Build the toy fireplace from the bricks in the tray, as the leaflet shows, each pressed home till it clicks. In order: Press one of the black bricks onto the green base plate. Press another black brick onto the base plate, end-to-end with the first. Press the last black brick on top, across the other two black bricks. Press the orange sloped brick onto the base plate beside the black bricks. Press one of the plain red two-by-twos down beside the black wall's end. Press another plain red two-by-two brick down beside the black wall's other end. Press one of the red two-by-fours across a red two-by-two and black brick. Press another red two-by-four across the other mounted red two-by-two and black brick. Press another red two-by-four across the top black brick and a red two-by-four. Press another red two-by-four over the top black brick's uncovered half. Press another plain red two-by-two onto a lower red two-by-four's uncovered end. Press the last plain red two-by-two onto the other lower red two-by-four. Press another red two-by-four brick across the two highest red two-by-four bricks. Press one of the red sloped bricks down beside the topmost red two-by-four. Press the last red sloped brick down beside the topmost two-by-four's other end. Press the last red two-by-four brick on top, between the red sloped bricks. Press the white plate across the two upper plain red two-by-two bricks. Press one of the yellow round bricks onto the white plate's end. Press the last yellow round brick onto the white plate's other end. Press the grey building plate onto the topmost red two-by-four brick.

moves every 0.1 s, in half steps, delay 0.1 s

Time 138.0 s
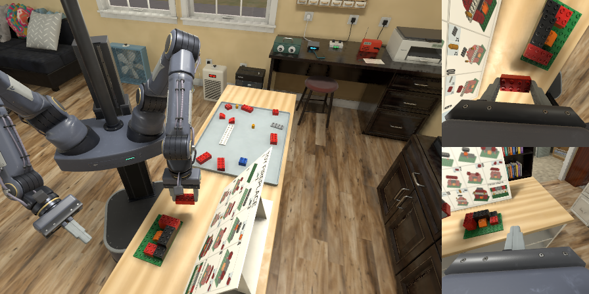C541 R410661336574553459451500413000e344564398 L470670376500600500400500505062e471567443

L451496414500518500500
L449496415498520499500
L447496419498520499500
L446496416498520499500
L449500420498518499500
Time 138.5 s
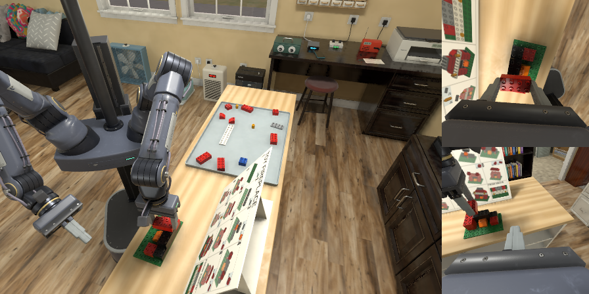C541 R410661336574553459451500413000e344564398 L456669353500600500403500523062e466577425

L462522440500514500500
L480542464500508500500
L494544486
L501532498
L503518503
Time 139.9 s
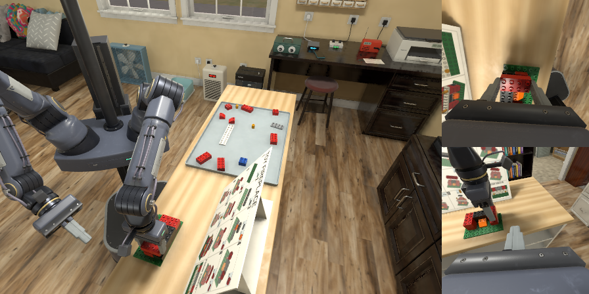C541 R410661336574553459451500413000e344564398 L449679341500600500405500532062e460589412

L501502504
L505504506
L505506506
L501506502
hold
hold
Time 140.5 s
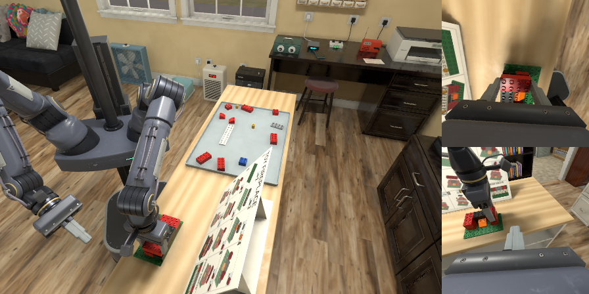C541 R410661336574553459451500413000e344564398 L450680342500600500405500532062e461589412

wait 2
L499500504
hold
L499502502
L500504500
L500504500
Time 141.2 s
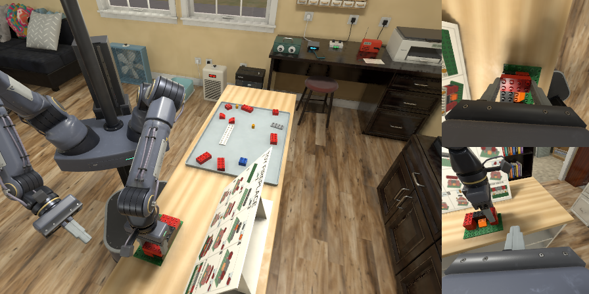C541 R410661336574553459451500413000e344564398 L450681342500600500405500532062e461590412

L499502502
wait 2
L499506502
L499508502
L501510502
L501514502
L501516502
L501520502
L501522502
L501524502
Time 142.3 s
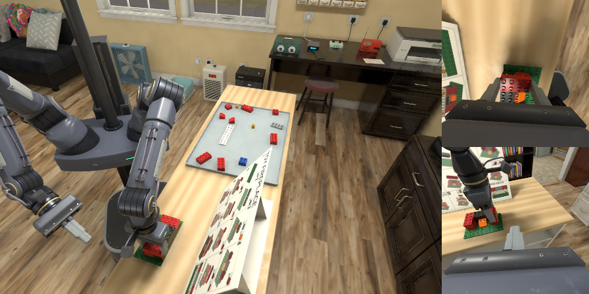C541 R410661336574553459451500413000e344564398 L450682341500600500405500532062e461590412

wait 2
L501514502
L501508502
L501504502
L501500502
L501496502
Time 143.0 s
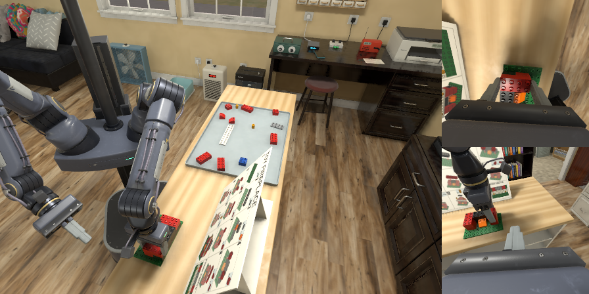C541 R410661336574553459451500413000e344565398 L450682341500600500405500532062e461591412

L499494502
L499492502
hold
hold
hold
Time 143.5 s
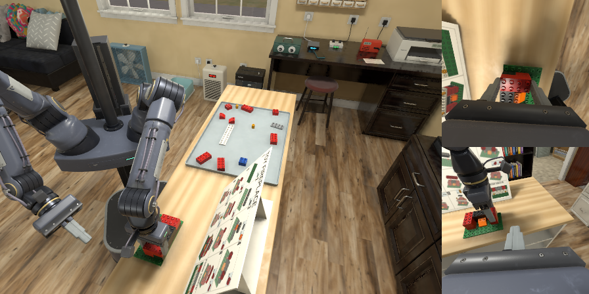C541 R410661336574553459451500413000e344564398 L451681341500600500405500532062e461590412

L499502502
L499504504
hold
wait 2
L499498502500500500514
L499498502500500500510
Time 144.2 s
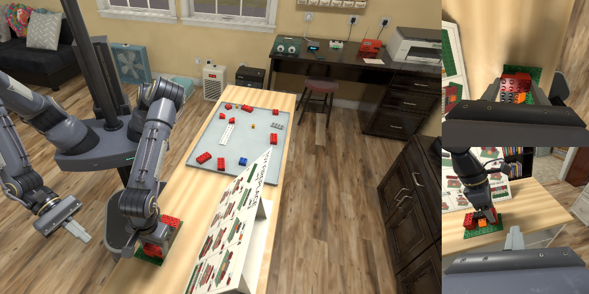C541 R410661336574553459451500413000e344564398 L450682342500600500405500532062e461590412

hold
hold
hold
hold
hold
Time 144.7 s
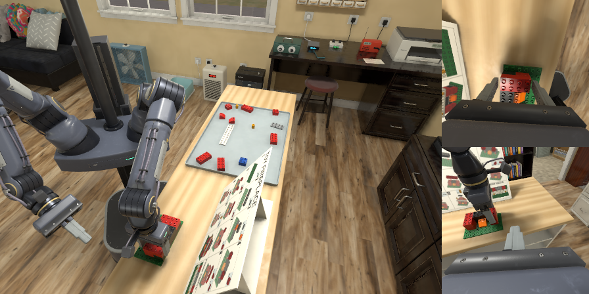C541 R410661336574553459451500413000e344564398 L450682341500600500405500532072e461590412

hold
L499476502
L500454506
L512450529498498499500
L522460551500496500500
L519476541
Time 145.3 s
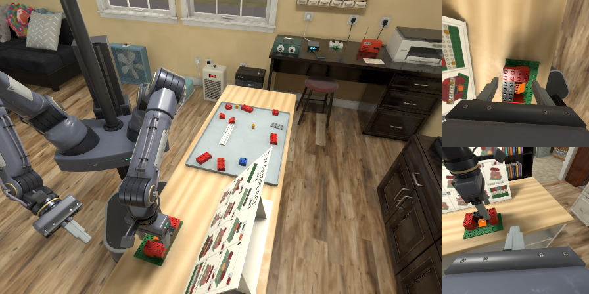C541 R410661336574553459452500413000e344564398 L452674345500600500405500531072e461585416

hold
hold
hold
L515496538500496500470
L533496577500492500500e533464556
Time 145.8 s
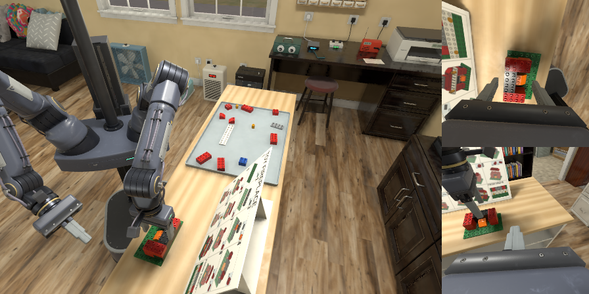C541 R410661336574553459451500413000e344564398 L454672350500600500405500530072e463581420

L543496593500490500500
L547498592500490500500
L544496589500492500500
L543496591500492500500
L539496590500492500500
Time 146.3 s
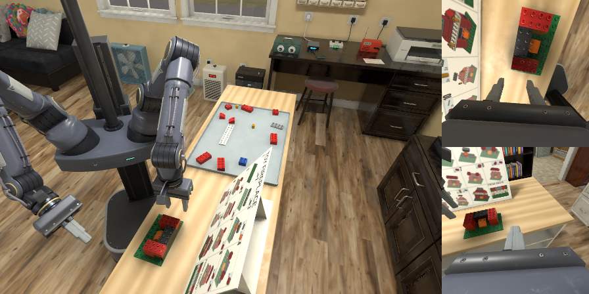C541 R410661336574553459452500413000e344564398 L466671374500600499402500521043e471570438

L539496590502492501500
L539498590502492501500
L540502588500492500500
L539502590500490500500
L539500590502490501500
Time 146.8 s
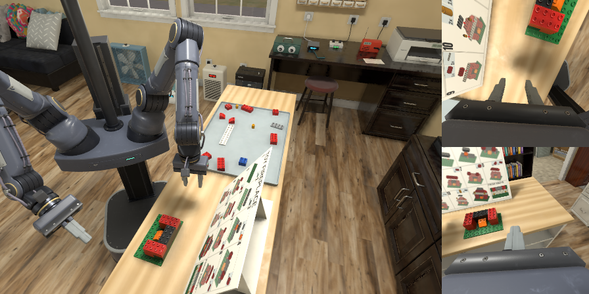C541 R410661336574553459452500413000e344565398 L477672398500600499401500514042e473562456

L541500592502492499500
L542498588501492498500
L545498585500492500500
L548498584500492500500
L556498584500490500500
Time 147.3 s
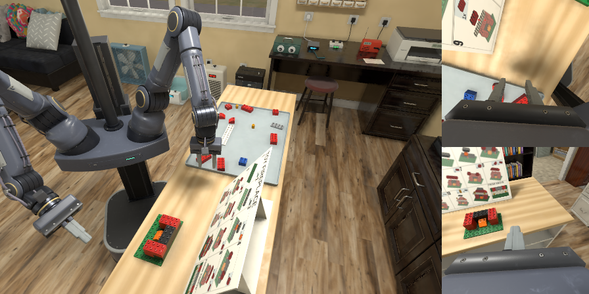C541 R410661336574553459452500413000e344565398 L489672421500600500400500506042e470557472

L556502576502490501500
L546516556
L531532537501496498500
L513534519
L500528506
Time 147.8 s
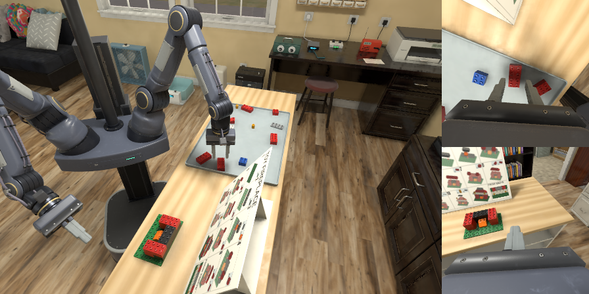C541 R410661336574553459451500413000e344565398 L501677437500600500400500499042e470557477

L498514499500500500500
L498504499
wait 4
L498498501
hold
hold
L498508499
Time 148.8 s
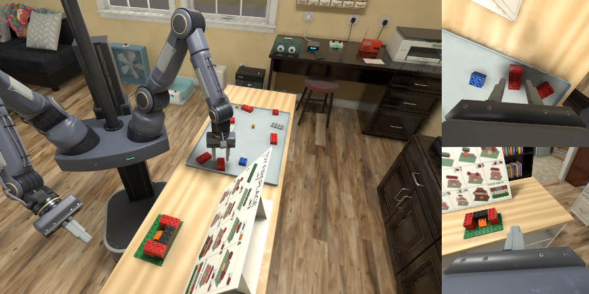C541 R410661336574553459451500413000e344565398 L501680437500600500400500499042e473558475

L499518498500502500500
L500526500
L499526502
L499522502
L500514500
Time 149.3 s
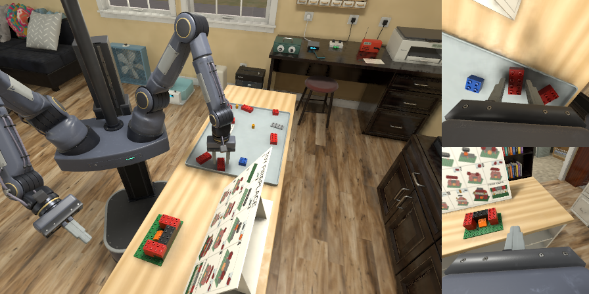C541 R410661336574553459451500413000e344565398 L501685436500600500400500500042e476561472

L498506499
L498502501
hold
hold
L498498501500500500460
L498498501500500500460
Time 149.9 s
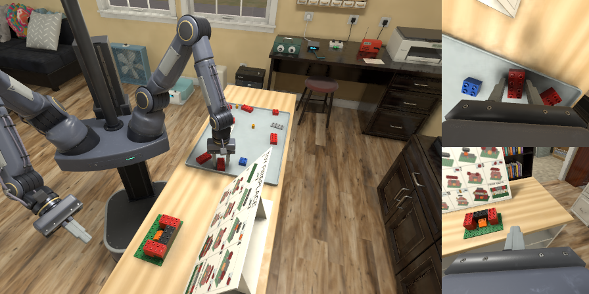C541 R410661336574553459451500413000e344565398 L501687436500600500400500500042e478562471

L499498502500500500460
L499498502500500500467
hold
hold
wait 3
L498476501
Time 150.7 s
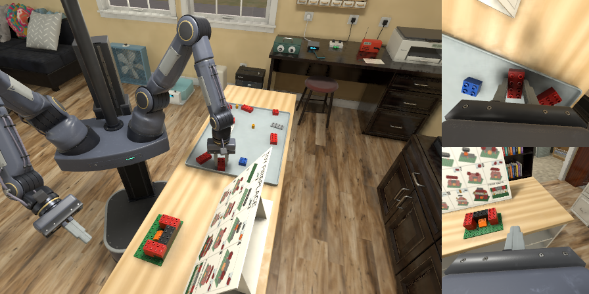C541 R410661336574553459451500413000e344565398 L501687436500600500400500500030e478562471

L496452501
L490432493
L482424478498502499500
L467442456500506500500
L452464437500510500500
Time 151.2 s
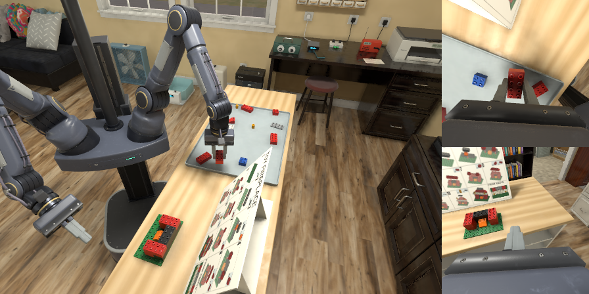C541 R410661336574553459451500413000e344565398 L499672433500600499400500501030e470556477

L447480427500510500500
L448488423500510500500
L453492421500510500500
L455494415500510500500
L457494414500510500500
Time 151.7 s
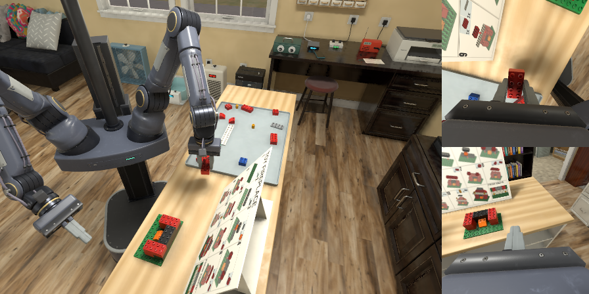C541 R410661336574553459451500413000e344565398 L486668412500600500401500510030e470557470

L459494416498510499500e516522446
L458492418498510501500
L458492418499510502500
L456494418500510500500
L456496418498510499500
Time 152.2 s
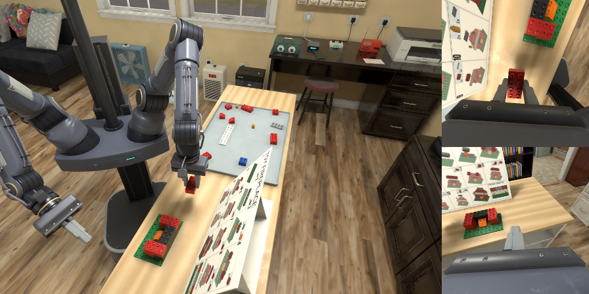C541 R410661336574553459451500413000e344565398 L475667389500600501402499520030e473563455

L459494416498510499500
L459494416500510500500
L458494418500510500500
L461500423498510499500
L473520446498508499500
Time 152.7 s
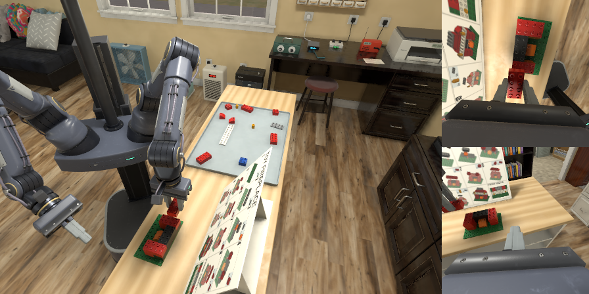C541 R410661336574553459451500413000e344564398 L463666366500600501404500529030e471571437

L485540468
L493538488
L497528497
L498514501
hold
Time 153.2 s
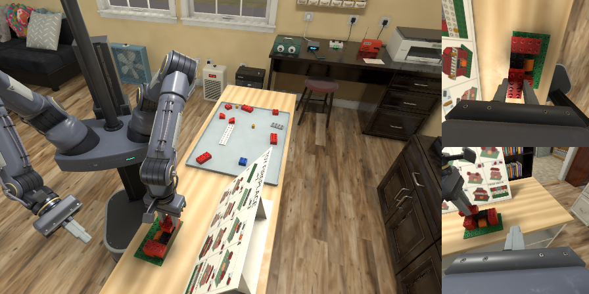C541 R410661336574553459451500413000e344564398 L460674359500600500405500531030e469577427

hold
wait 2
L501502502
L502504501
L500506500
L498506501
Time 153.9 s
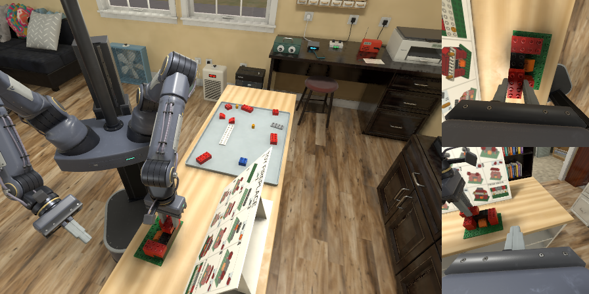C541 R410661336574553459451500413000e344564398 L461675359500600500405500531030e469578427

hold
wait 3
L500500500
hold
L499502502
L499502504
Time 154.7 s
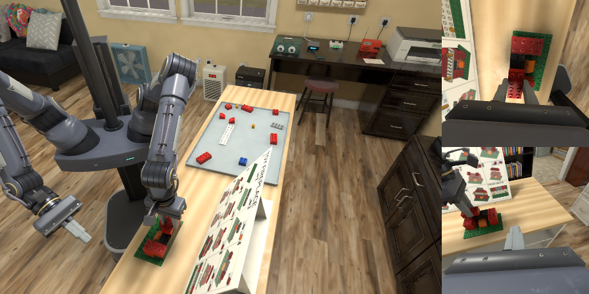C541 R410661336574553459451500413000e344564398 L461676359500600500405500531030e469578426

L499504504
hold
L499502502
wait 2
L499506502
L499508502
L499510502
L499514502
L499518504
L497520503
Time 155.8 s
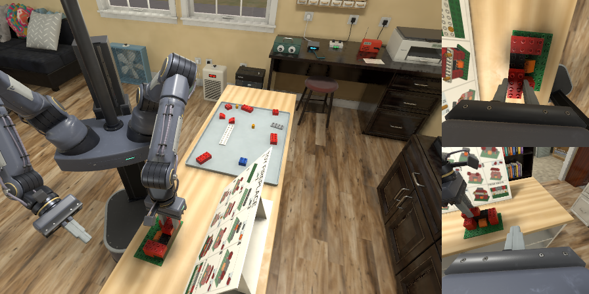C541 R410661336574553459451500413000e344565398 L460677359500600500405500531030e469579426

L499522504
L499524504
L499520504
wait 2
L498514501
L498508501
L499504502
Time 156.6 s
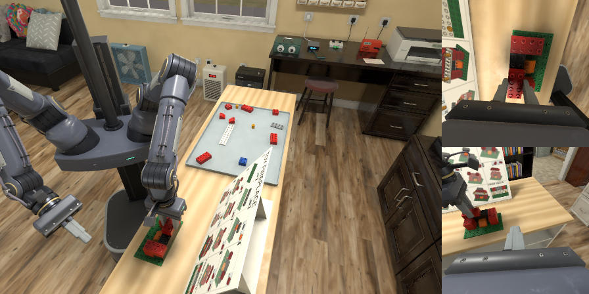C541 R410661336574553459451500413000e344565398 L460678359500600500405500531030e469579426

L499500502
L499496502
L499492502
hold
hold
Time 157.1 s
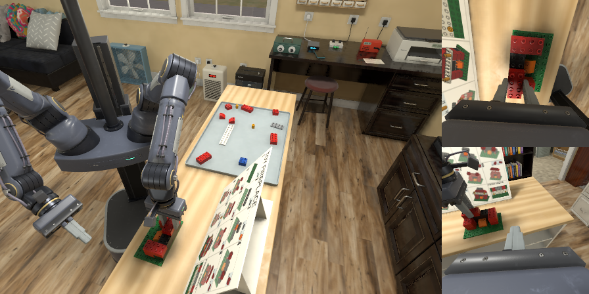C541 R410661336574553459451500413000e344565398 L461677359500600500405500531030e469579426

hold
L498500501
L497502503
L499502504
hold
hold
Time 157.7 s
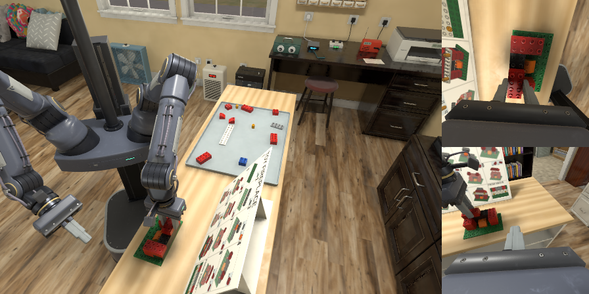C541 R410661336574553459451500413000e344564398 L460677359500600500405500531030e469579426

hold
L499498502500500500515
L499498502500500500512
hold
hold
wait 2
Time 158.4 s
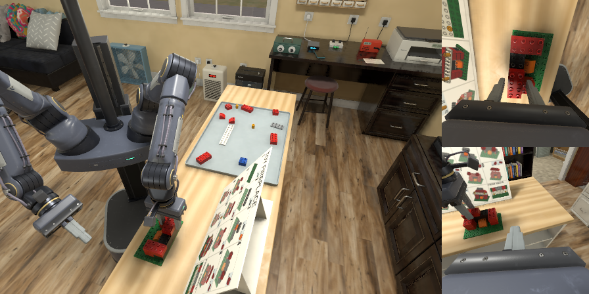C541 R410661336574553459451500413000e344564398 L460677359500600500405500531045e469579426

hold
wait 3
L499476502
L501456509
L509456538498506499500
L518468570500512500500
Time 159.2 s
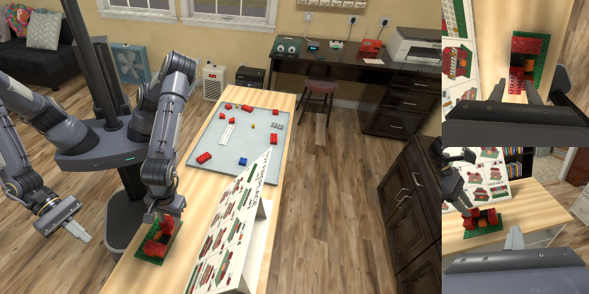C541 R410661336574553459451500413000e344564398 L461673359500600500405500531042e469576428

L527482590500514500500
L527494596500516500500
L528500599500516500500
L527500596502516501500
L529500595502516501500
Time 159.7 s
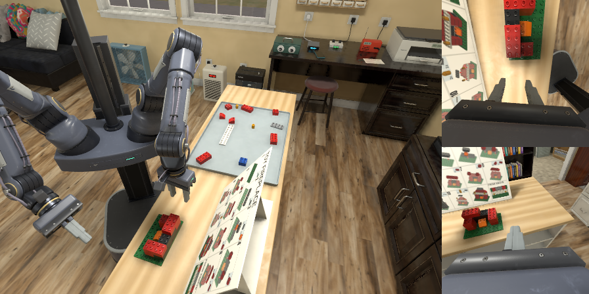C541 R410661336574553459452500413000e344565398 L467669382500600499410501544042e473566447

L530500593500516500500
L529498597500516500500
L524498597500516500500
L524498597502516501500
L523496597502516499500
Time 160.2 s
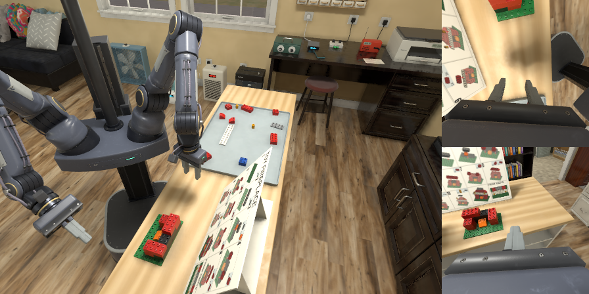C541 R410661336574553459452500413000e344565398 L475669408500600499418500557042e471558467

L519500600501516498500
L516504599500514500500
L511508600502514501500
L507512599502516501500
L504526575500512500500
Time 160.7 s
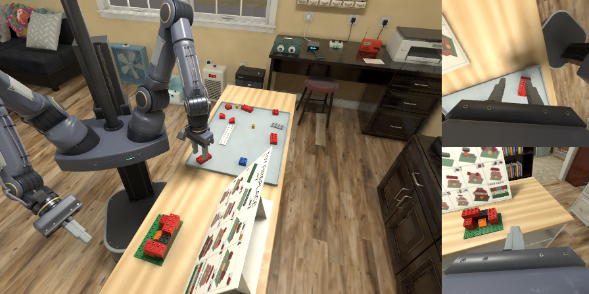C541 R410661336574553459452500413000e344565398 L480670435500600500427500568042e462553484

L504538549500508500500
L501538523
L500530508
L499516502
hold
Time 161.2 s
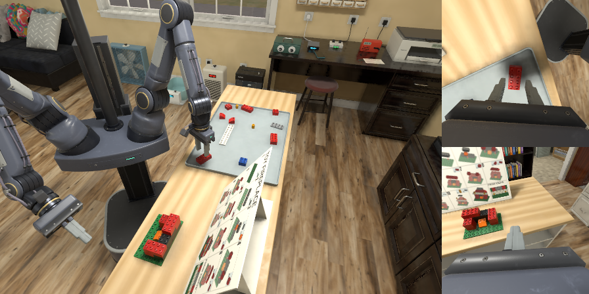C541 R410661336574553459451500413000e344565398 L481679446500600500432500573042e463553483

L498498501
hold
hold
L502506501
L504514501500498500500
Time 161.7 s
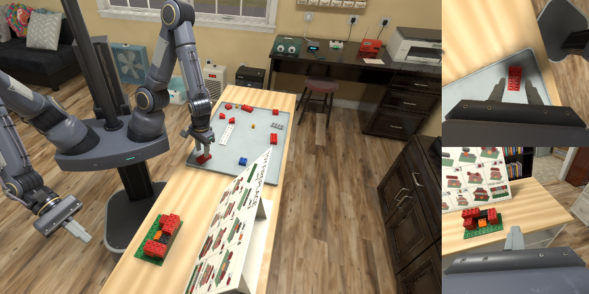C541 R410661336574553459451500413000e344565398 L481679446500600500431500573042e464554483

L501518502
L501518502500498500500
L499520502
L498520501
L497516503
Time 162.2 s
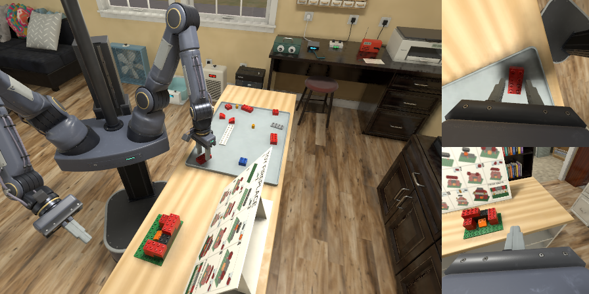C541 R410661336574553459451500413000e344565398 L482684446499600500430499572042e469556479

L499510502
L498506501
hold
hold
L499498502
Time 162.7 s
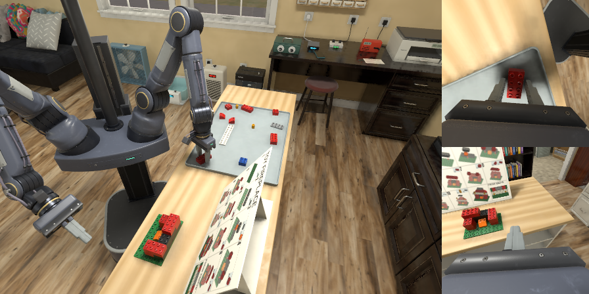C541 R410661336574553459451500413000e344565398 L482687446499600500430499572042e471557477

L499498502499500498460
L499498502499500498460
L498498501500500500460
hold
hold
L498498501500500500469
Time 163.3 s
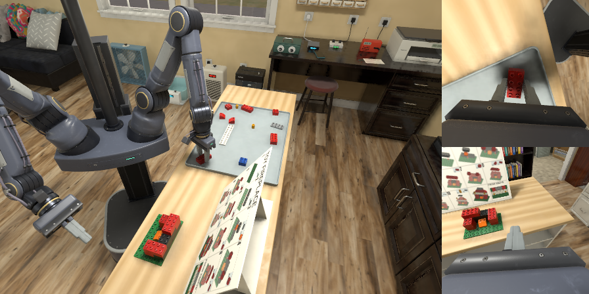C541 R410661336574553459451500413000e344565398 L482687446500600500431500572031e471557477

hold
hold
L499500502
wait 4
L499476502
L501450498500498500500
L500428487
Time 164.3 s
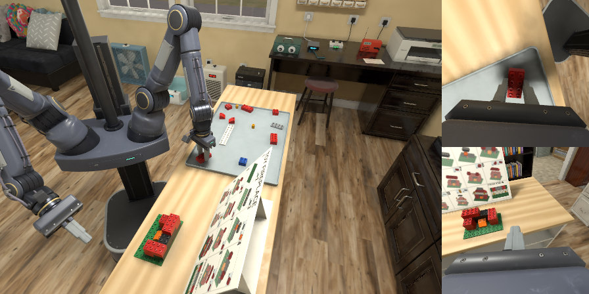C541 R410661336574553459451500413000e344565398 L482684446500600500430500572030e469556479

L497422470500496500500
L494442439500492500500
L492464412500488500500
L489480400499488502500
L484488401499488502500
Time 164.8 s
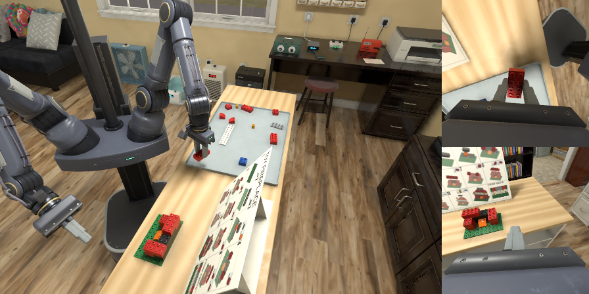C541 R410661336574553459451500413000e344565398 L481669431500600500425500567030e462553483

L476490401498486499500e542524444
L469494405498486499500
L468496406498486499500
L467498404500488500500
L468496406500488500500
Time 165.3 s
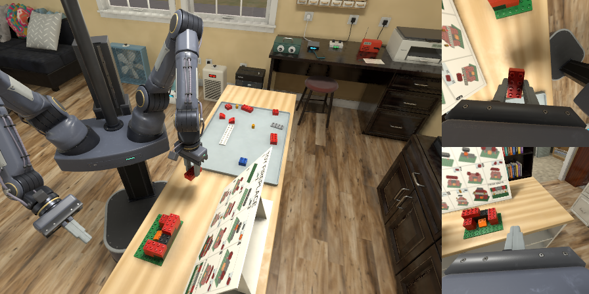C541 R410661336574553459451500413000e344565398 L474667404500600500418500557030e472559467

L467494404498488499500
L469492405498488499500
L469494405498486499500
L471494405498486499500
L470494407500488500500
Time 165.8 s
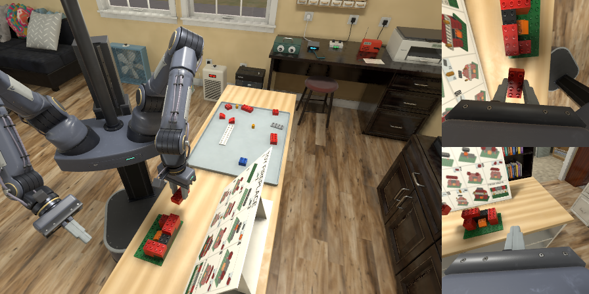C541 R410661336574553459451500413000e344565398 L466666377500600500411500546030e473566447

L470496407500488500500
L469498403498486499500
L471498403498486499500
L471500411498488499500
L475518438498492499500
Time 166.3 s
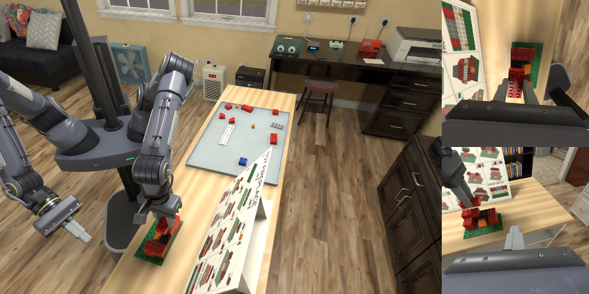C541 R410661336574553459451500413000e344564398 L458666351500600501406500534030e467578426

L484538464498496499500
L495540484
L499532498
L499516502
hold
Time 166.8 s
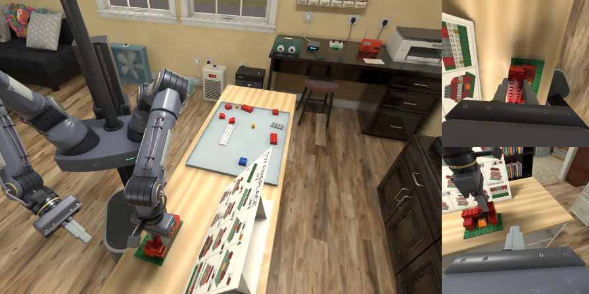C541 R410661336574553459451500413000e344564398 L455674343500600500405500532030e464586416

hold
L498502506
L500504508
L500504506
L501504502
hold
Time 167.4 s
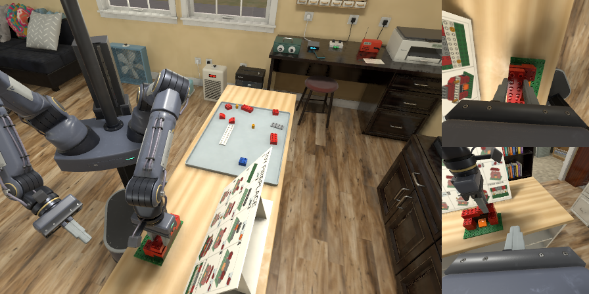C541 R410661336574553459451500413000e344564398 L455675344500600500405500532030e464586416

L499500502
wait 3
L499500502
hold
L499502502
L499504502
